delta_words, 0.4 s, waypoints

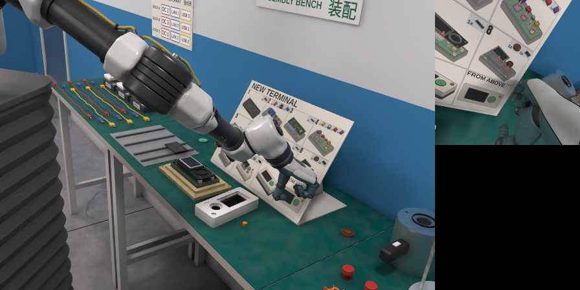R 224 556 921, 0 100 0, 97 0 25, 27, tips 16 17 106, 16 76 108, 6 44 74, -10 40 66, -22 40 59. Base. Camera 625, 2 41 91, 100 -5 0

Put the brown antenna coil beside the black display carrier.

R right 0 open 1t499499501i500500500m501499500r500500500l501500500 B507424503
